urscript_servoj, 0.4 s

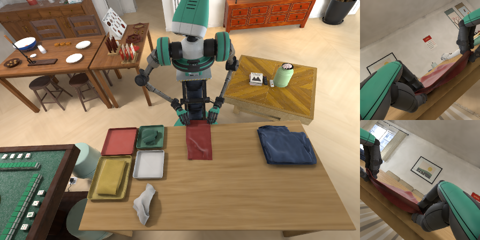R joints 8 49 -68 109 -95 -44 126, 375 -60 17, 71 35 -62, 55 27 79, 0, tips 16 34 125, 18 49 125, 4 46 125, -12 47 122, -27 49 109. L joints -28 24 -19 109 7 18 2, 374 93 17, 71 -35 -61, -55 27 -79, 0, tips 14 -34 124, 18 -49 125, 3 -46 125, -12 -47 122, -28 -49 109. Torso joints 290. Base. Camera 1188 -18 1108, -61 -8 -79, -1 100 -9
servoj([0.1350, 0.8523, -1.1814, 1.8996, -1.6563, -0.7762, 2.2041]) # right
rq_move(255) # right
set_thumb([0.016, 0.034, 0.125]) # right
set_index([0.018, 0.049, 0.125]) # right
set_middle([0.004, 0.046, 0.125]) # right
set_ring([-0.012, 0.047, 0.122]) # right
set_little([-0.027, 0.049, 0.109]) # right
servoj([-0.4814, 0.4147, -0.3277, 1.9091, 0.1269, 0.3139, 0.0331]) # left
rq_move(255) # left
set_thumb([0.014, -0.034, 0.124]) # left
set_index([0.018, -0.049, 0.125]) # left
set_middle([0.003, -0.046, 0.125]) # left
set_ring([-0.012, -0.047, 0.122]) # left
set_little([-0.028, -0.049, 0.109]) # left
set_torso([0.290])
set_base([0.000, 0.000, 0.0000])

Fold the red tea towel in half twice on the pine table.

servoj([0.1302, 0.8626, -1.1701, 1.9220, -1.6238, -0.7647, 2.1706]) # right
set_thumb([0.018, 0.054, 0.117]) # right
set_index([0.020, 0.036, 0.120]) # right
set_middle([0.004, 0.042, 0.123]) # right
servoj([-0.4866, 0.4161, -0.3206, 1.9295, 0.1309, 0.2836, 0.0344]) # left
set_thumb([0.017, -0.053, 0.117]) # left
set_index([0.019, -0.036, 0.120]) # left
set_middle([0.004, -0.041, 0.122]) # left
set_base([0.000, 0.000, -0.0001])
